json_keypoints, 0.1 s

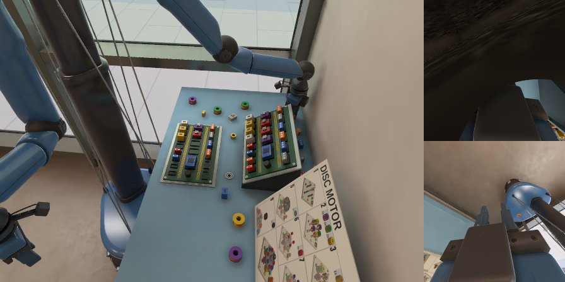R 323 -419 114, 0 0 -100, -100 1 0, 30. L 459 596 23, 0 1 -100, 7 -100 -1, 33. Base. Camera 817 -278 761, -49 50 -72, 72 70 0
{"right": {"points": [323.2, -418.5, 234.1, 348.1, -418.9, 114.1, 298.1, -418.6, 114.1]}, "left": {"points": [459.5, 595.3, 143.1, 461.4, 569.5, 22.9, 457.4, 622.4, 23.2]}, "base": [0.0, 0.0, 0.000]}

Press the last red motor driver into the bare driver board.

{"right": {"points": [323.4, -418.5, 234.1, 348.1, -418.9, 114.1, 298.1, -418.6, 114.2]}, "left": {"points": [459.4, 595.2, 142.8, 460.1, 585.9, 22.8, 458.6, 605.9, 22.9]}}
